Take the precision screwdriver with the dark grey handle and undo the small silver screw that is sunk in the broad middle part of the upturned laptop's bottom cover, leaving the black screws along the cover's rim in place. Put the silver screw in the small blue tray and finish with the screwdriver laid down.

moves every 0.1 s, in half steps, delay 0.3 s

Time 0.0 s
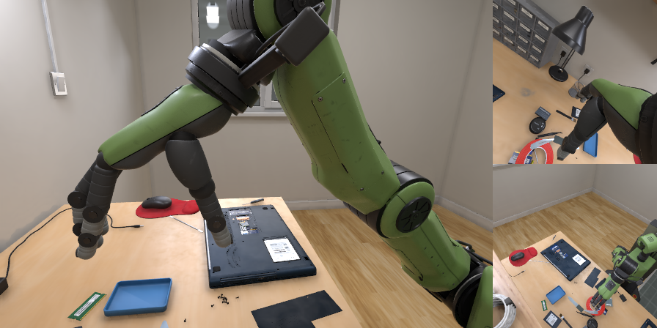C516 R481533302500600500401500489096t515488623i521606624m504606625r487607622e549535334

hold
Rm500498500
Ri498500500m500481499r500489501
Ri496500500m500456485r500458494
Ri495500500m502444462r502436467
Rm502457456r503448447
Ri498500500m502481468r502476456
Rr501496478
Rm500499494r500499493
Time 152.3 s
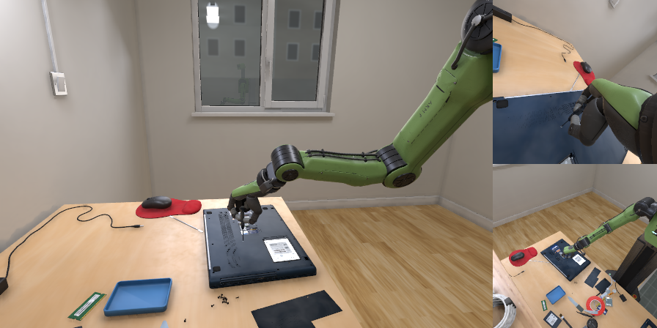C516 R499588412495600505420493560000t517536606i519557608m507544563r490543556e595546409

R506506483529442500500
R503508478536436494500t505521486m500501500r500501500
R490510473539446474500
R476510478532464456500
R466510495508506453500
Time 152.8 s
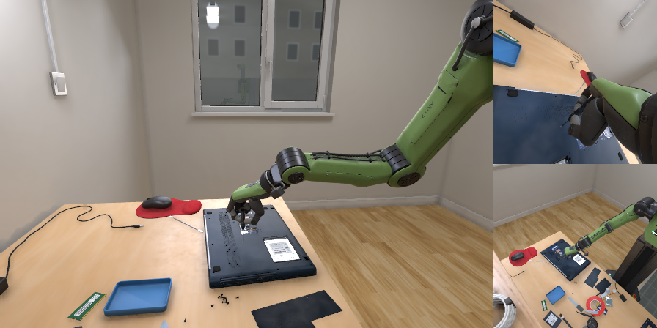C516 R500589411493599515408487538000t517536606i519557608m507544563r490543556e599546410

R468506515486548460500
R477504528475576474500
R489502532476584487500
R499502533482586496500
R506502530487586501500
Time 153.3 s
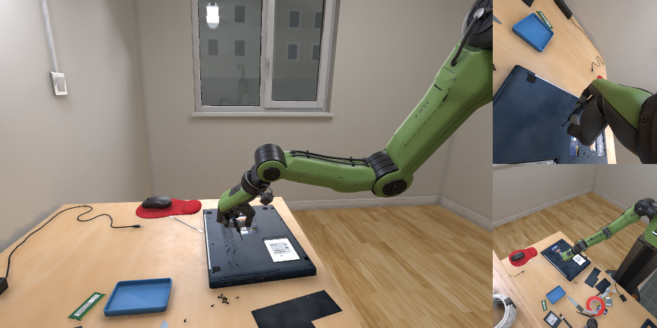C516 R496590408516594530403510520000t519536606i519557608m506545563r490543556e581548399

R510502527491588502500
R513504523495588503500
R516504520498588502500
R517502514502584502500
R521502507507560514500
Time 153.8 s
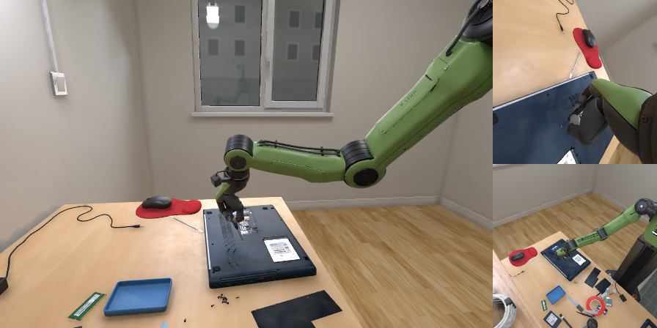C516 R495590414532594490448526581000t519536606i519557608m506545563r490543556e567542398

R525500499512526527500
R524500493513478534500
R515500489514440532500
R507502487517420526500
R503502484520416521500
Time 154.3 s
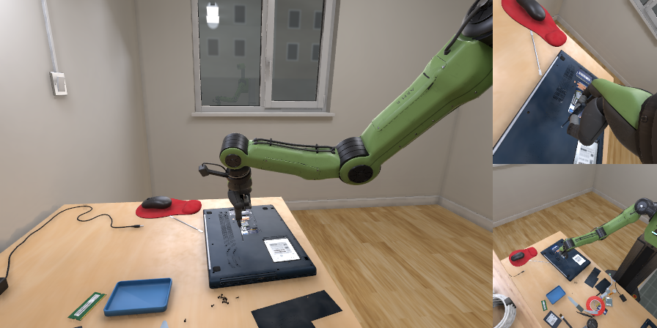C516 R498589416512597478498522598000t519536606i519557608m506545563r490543556e567541399

R502502482523414517500
R502502480528414514500
R503504478531416509500
R504504474536418504500
R502506472540422494500
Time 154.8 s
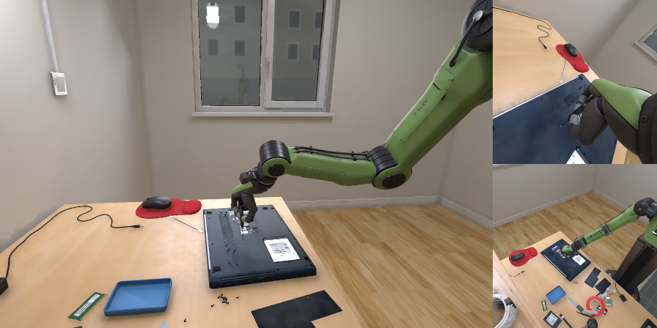C516 R499589414499600496438502579000t519536606i519557608m506545563r490543556e589546407

R496510472542430485500
R482510478532458466500
R469510491515494452500
R466508507493534456500
R473506521480562469500
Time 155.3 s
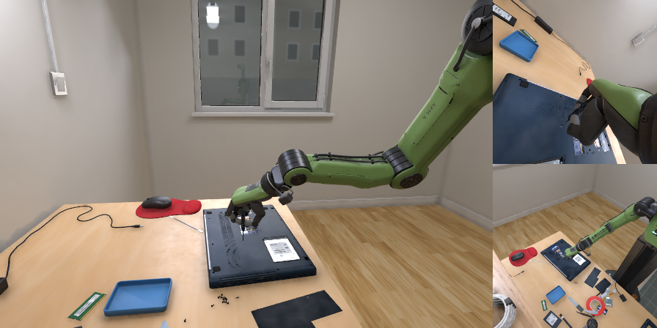C516 R499589409494597525403489520000t519536606i519557608m506545563r490543556e598547408

R485502531477580485500
R495502534481584494500
R503502531486586499500
R508502528489588502500
R513502525493588503500
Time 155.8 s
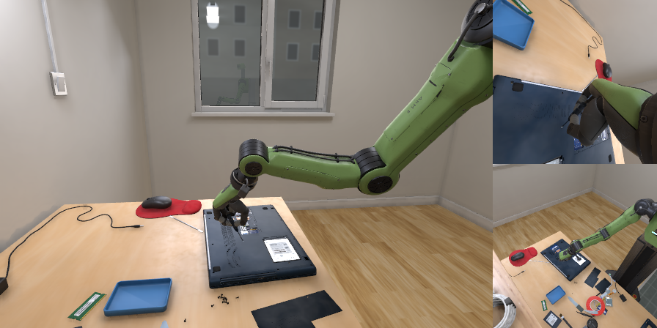C516 R494590410530594513414521547000t519536606i519557608m506545563r490543556e574545398

R516502522497588503500
R519502516500586502500t502521486
R518502510503578503500
R520502502508536520500
R522500495515488536500
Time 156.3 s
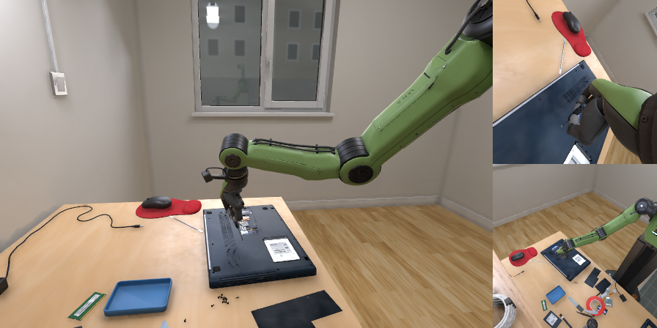C516 R495590416527594481471527592000t519536606i519557608m506545563r490543556e564540398

R523500491516446538500
R513500487516426530500
R505502485520416521500
R500502482523414517500
R502502480526414514500
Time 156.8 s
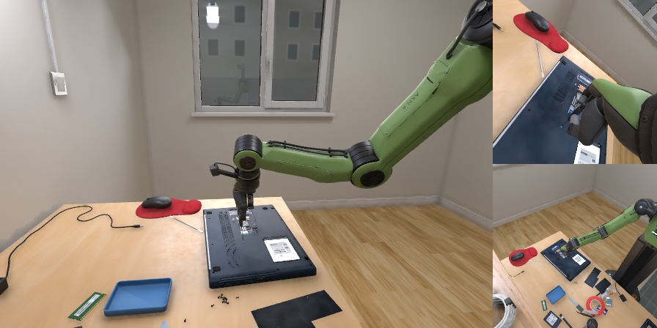C516 R499589416505599484482517597000t519536606i519557608m506545563r490543556e576544402

R505504479530416511500
R503504476534416505500
R502506474539420498500
R496508471542428485500
R488510473539442472500
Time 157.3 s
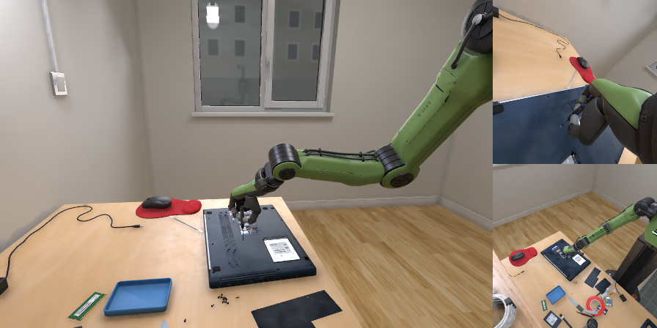C516 R500589412496600505421494561000t519536606i519557608m506545563r490543556e594546408

R474510486519482459500
R466508505498524454500
R469506520481558463500
R479504528478574479500
R493502531479582491500
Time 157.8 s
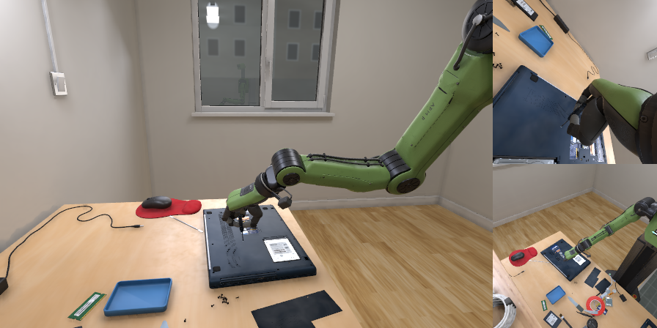C516 R498589408505595532401500514000t519536606i519557608m506545563r490543556e592549403

R501502531484586499500
R508502530487588501500
R512502527491588502500
R515502524496588501500
R518502518500586502500
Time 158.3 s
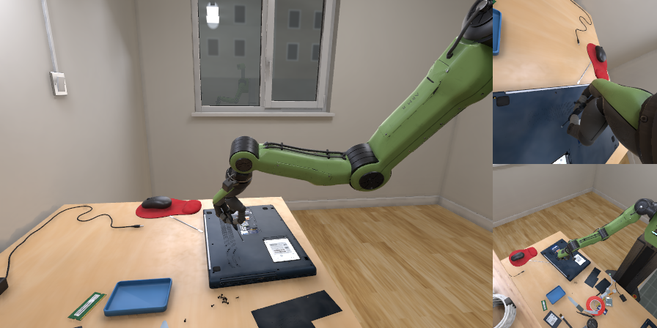C516 R494590412533594501429524566000t519536606i519557608m506545563r490543556e570543398

R522502511504578509500
R524502503510560519500
R523500497512510529500
R518502492513456534500
R511502488516424530500
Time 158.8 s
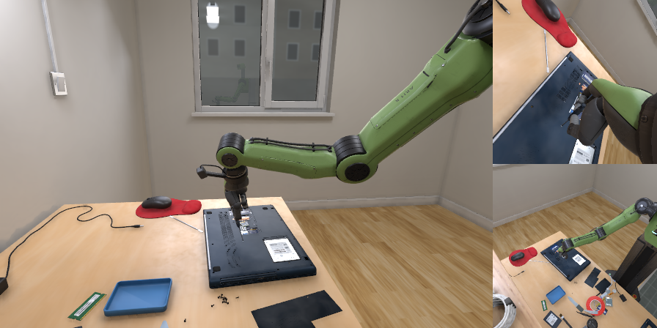C516 R496589416523595477487527596000t519536606i519557608m506545563r490543556e563539398

R505502485518416522500
R503502484521418517500
R501502484522426513500
R503502486520438511500
R503504486517452508500
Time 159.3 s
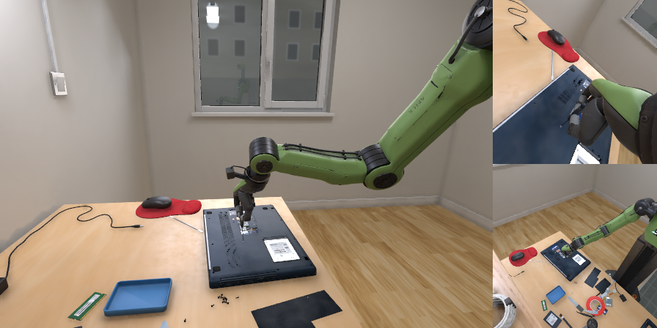C516 R499589415501599489459510591000t519536606i519557608m506545563r490543556e583546404

R502504490509470506500
R501504496503488503500
hold
hold
R501504494508480500500
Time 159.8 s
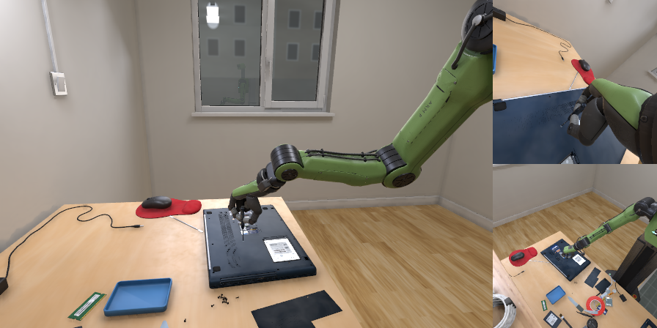C516 R500589412495600504422494562000t519536606i519557608m506545563r490543556e595546409

R503504488518458500500
R504504482529440498500
R501506478536432494500
R490508473540438476500
R479510475536456459500
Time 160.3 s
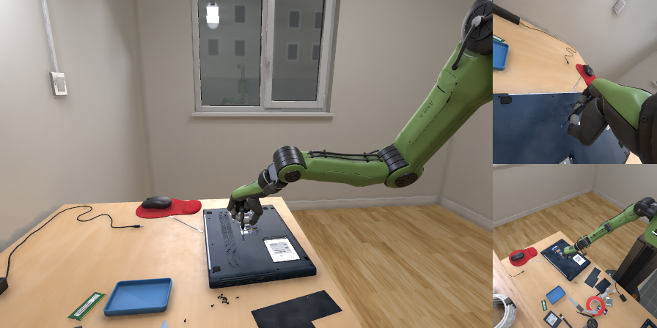C516 R500589411494599509414491551000t519536606i519557608m506545563r490543556e597546409

R469508493510500453500
R466504513486546460500t501521486
R476502527477574474500
R487502532478582487500
R497500532482586496500
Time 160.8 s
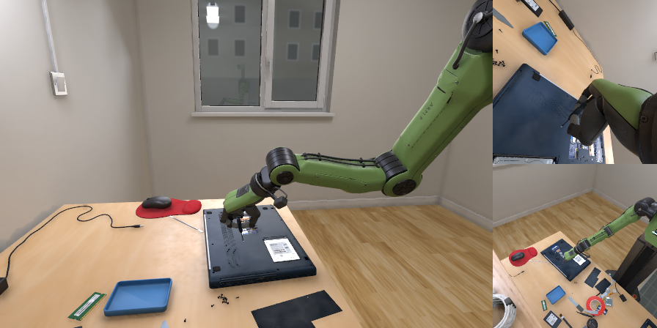C516 R497590408511594532401506514000t519536606i519557608m506545563r490543556e588549401

R504500529485588501500
R510500527491586502500
R513502525493586503500
R516502520498588502500
R517502514502584502500
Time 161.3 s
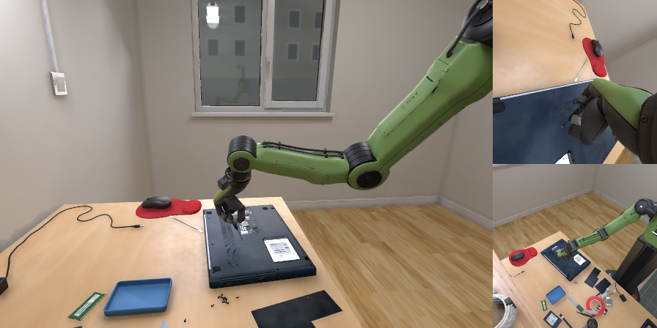C516 R494590413533594496435525572000t517536606i519557608m506545563r490543556e569543398

R521500505506560511500
R525500499511528525500
R522498493514482532500
R515498489514442532500
R507500485517420526500
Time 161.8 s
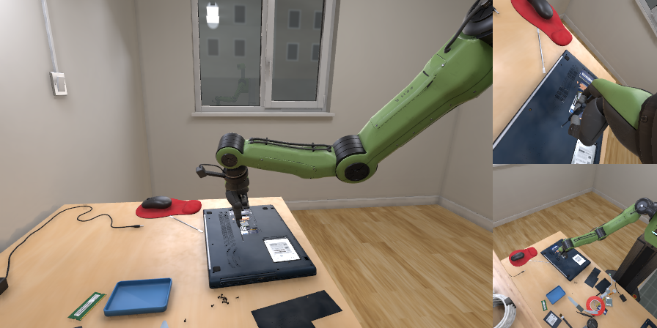C516 R497590416518595476497525597000t517536606i519557608m506545563r490543556e564540398

R504500482520414521500
R502500480523412517500
R503500478528412514500
R503502476531414509500
R502504474536416502500
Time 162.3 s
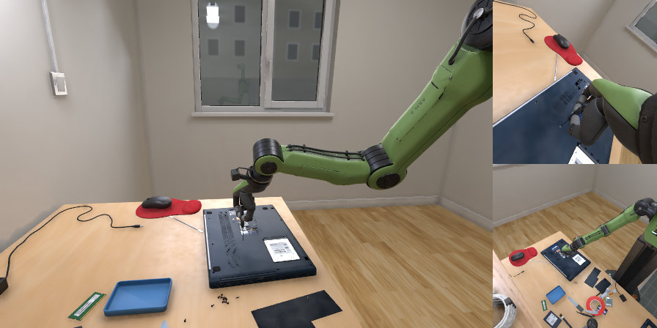C516 R500589415500600492452507587000t517537606i519557608m506545563r490543556e586546405

R500506471540420494500
R496508471542430485500
R483510476532458466500
R468508489515494450500
R464506506494532454500
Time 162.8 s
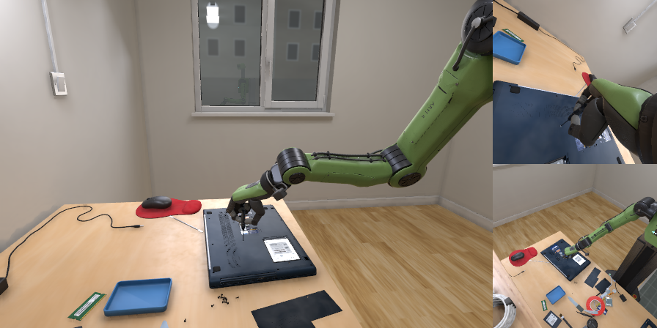C516 R500589410493598518406488532000t517537606i519557608m506545563r490543556e599546409

R471504520480562469500
R485502530477578485500
R495500532481584494500
R503500531486586499500
R507502526489586502500
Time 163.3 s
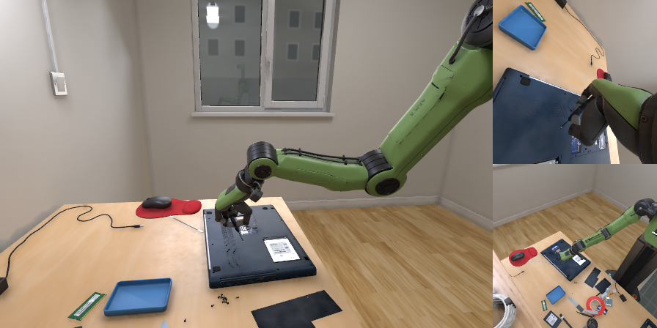C516 R494590409526594521408517535000t516537606i519557608m506545563r490543556e578547398

R511502523493588503500
R516500520498588502500
R519500516500588502500
R518502510505578505500
R518500500508534520500
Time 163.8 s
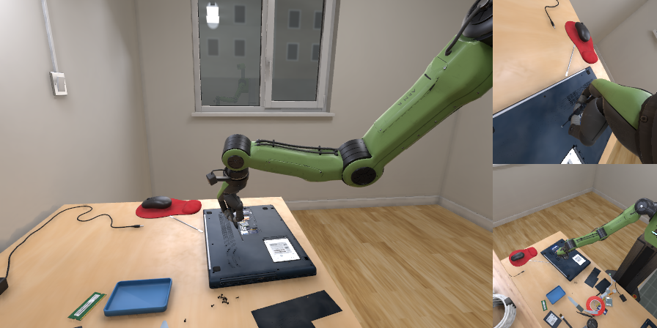C516 R495590415530594486457526586000t516537606i519557608m506545563r490543556e566541398

R522498493513484534500
R519498488515444536500t504521487
R511498486516424530500
R503500484520414523500
R500500480523412517500
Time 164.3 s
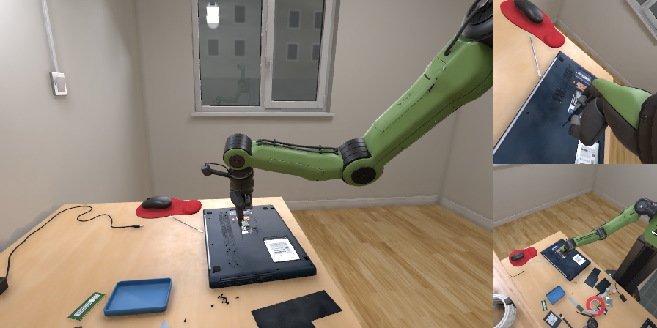C516 R498589416512597478499522598000t516537606i519557608m506545563r490543556e570542400

R501500478528414512500
R503502476531416509500
R503502476534420505500
R503504476534428501500
R501504478531442499500
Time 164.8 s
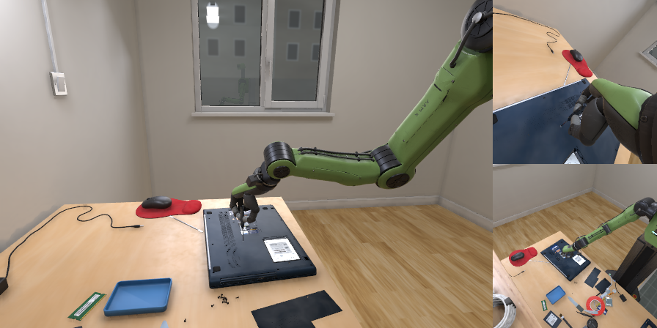C516 R500589413498600500430498572000t517536606i519557608m506545563r490543556e592546408

R502506480525454497500
R501504488515472499500
hold
hold
R493504492511488488500
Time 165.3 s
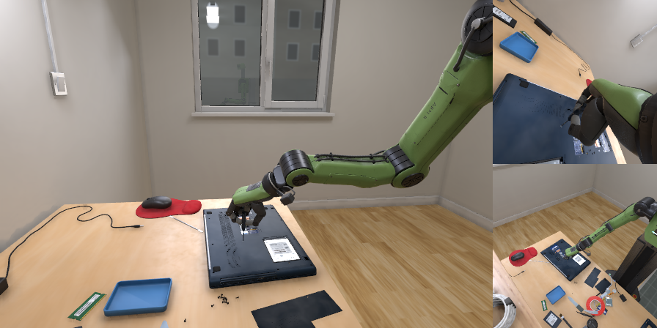C516 R500589410492597521404486525000t517536606i519557608m506545563r490543556e600546409

R487506487520482476500
R473506492512500462500
R466506505497526456500
R469504518484550462500
R478502526479568475500
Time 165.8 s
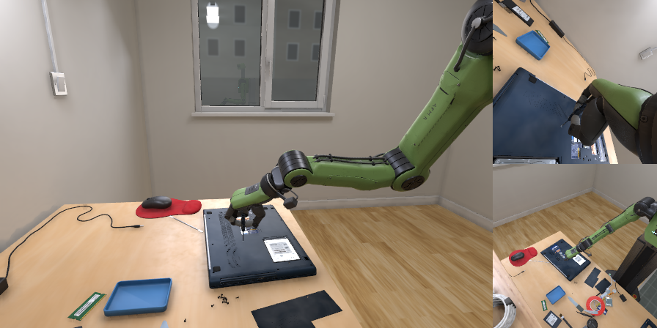C516 R499589408496595531401492511000t517537606i519557608m506545563r490543556e597548406

R489500530480578489500
R497500530482580496500
R504500528488582499500t505521486i505479484
R509502524491582502500
R511502523495584503500
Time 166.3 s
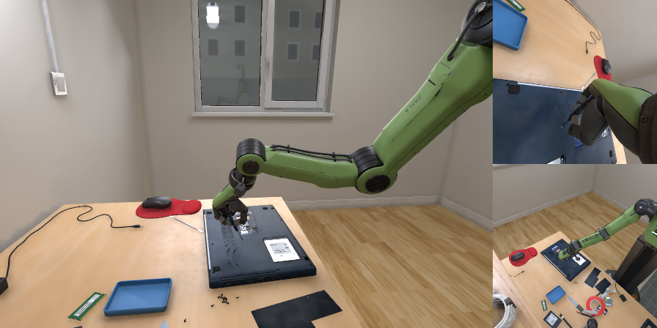C516 R494590411531594511417522552000t517536606i519557608m506545563r490543556e573545398

R514502519498584502500
R517502516500582500500
R518500510503574503500
R518500500510534521500
R520498492513488536500
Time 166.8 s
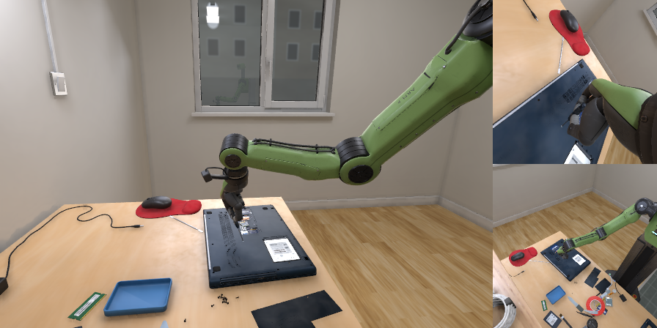C516 R495590415528594483466527590000t518536606i518557608m506545563r490543556e564540398

R521498490515450536500
R513498488516428528500
R503500486518418522500
R498500481520418519500
R500500482522426513500
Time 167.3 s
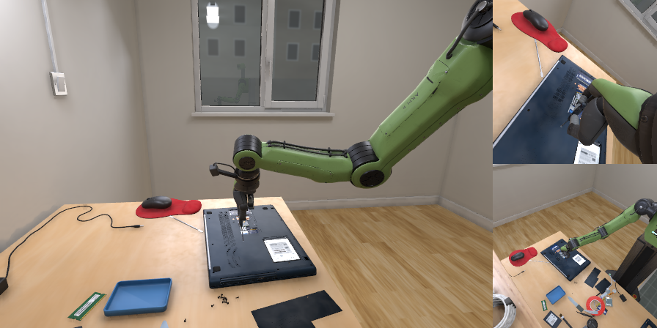C516 R499589416505598483485518597000t519536606i518557608m507545563r490543556e575544402

R501500484522434511500
R501500486519448508500
R501500486515460505500
R500498492
R499496496
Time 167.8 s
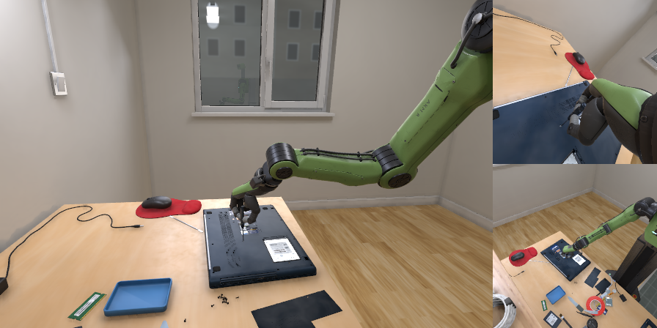C516 R500589413497600501428497569000t519536606i518557608m507545563r490543556e593546408

R497494497
R498490498
R498486498500500500500
R500484498500502500500
R500480498500504500500
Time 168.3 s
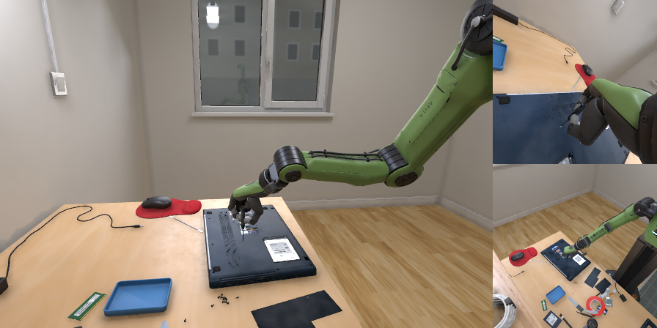C516 R500588412494600507417491556000t519536606i518557608m507545563r490543556e596546409

R500478500500506500500
R500478500500506500500
R500480498500504500500
R500488500
hold
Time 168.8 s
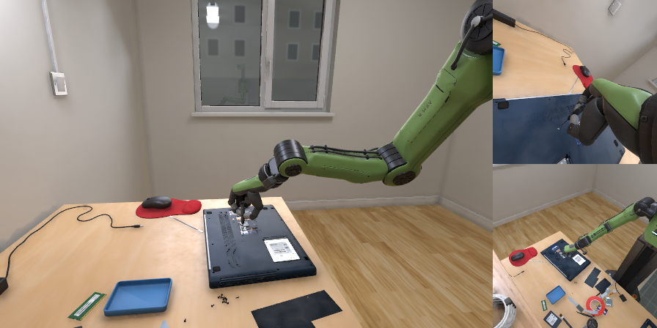C516 R500584412494600507419491558000t519536606i518557608m507545563r490543556e595545410

hold
hold
R503504503495510505500
R507508506488518508500
R510512510483526511500
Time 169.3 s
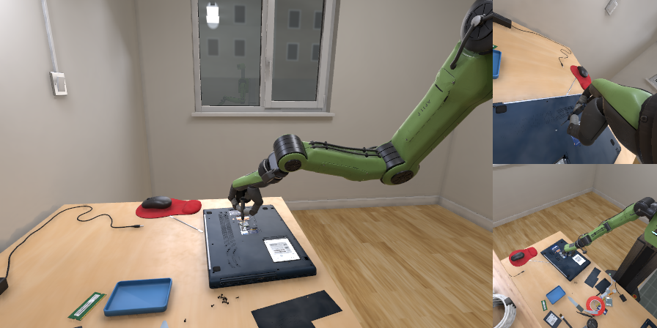C516 R500582412494600507420491559000t519536606i518557608m507545563r490543556e595545411

R510514512483532511500
R510514512482534508500
R510514510482536506500
R508512508485536505500
R507510506485536503500
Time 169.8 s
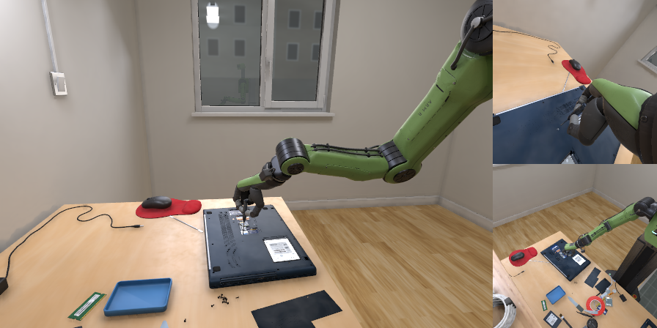C516 R501584413488599499432492573000t519536606i518557608m507545563r490543556e597544412

R505506505487532501500
R503506503490528500500
R503508503
R502510502500502500500t502521486
hold
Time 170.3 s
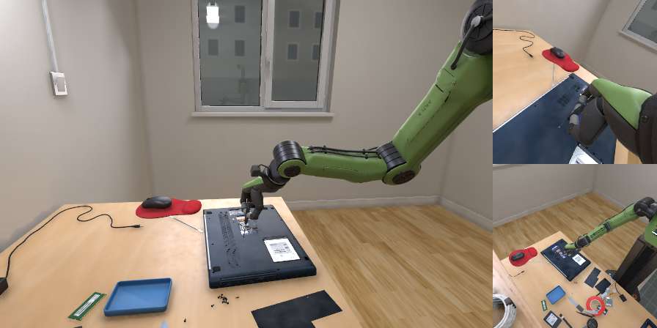C516 R503587415482598490458502591000t519536606i518557608m507545563r490543556e596545411

hold
R500500498500500500500
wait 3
R500502500502496500500
R498504500502494502500
R498504500502494502500
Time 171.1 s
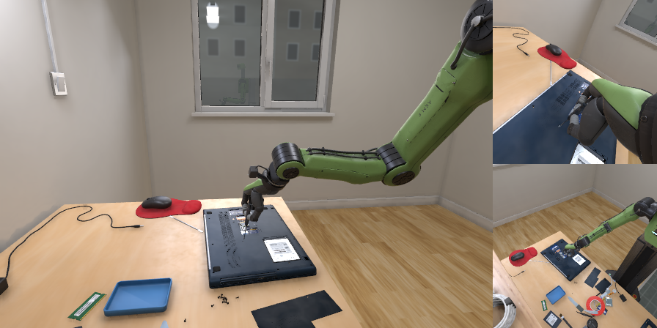C516 R503588415482598489463504593000t519536606i518557608m506545563r490543556e595545410

R498504498502494500500
hold
hold
hold
R500500498500500502500
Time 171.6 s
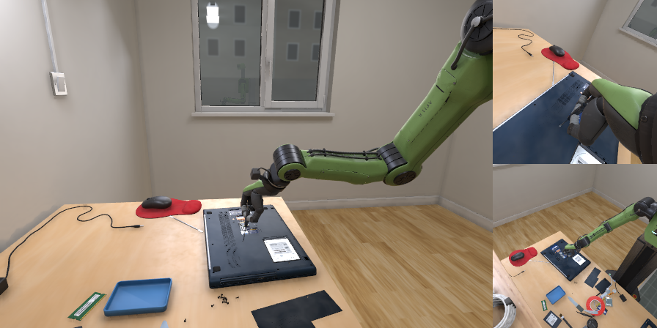C516 R503589415482598489459503591000t519536606i518557608m507545563r490543556e596545410

hold
R500500498500498500500
hold
R500500500500498500500
hold
R500502500
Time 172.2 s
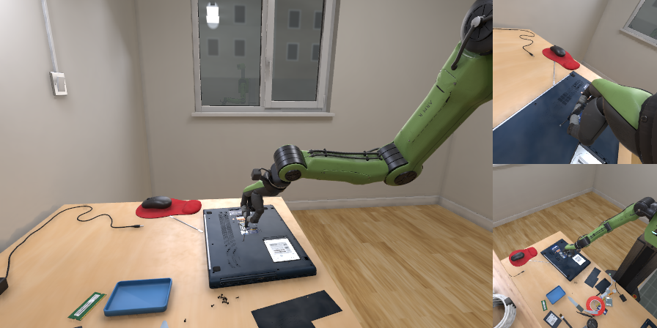C516 R503589415481598489458502591000t519536606i518557608m507545563r490543556e596545410

hold
hold
R500500500
R500498500
R500496500500502500500
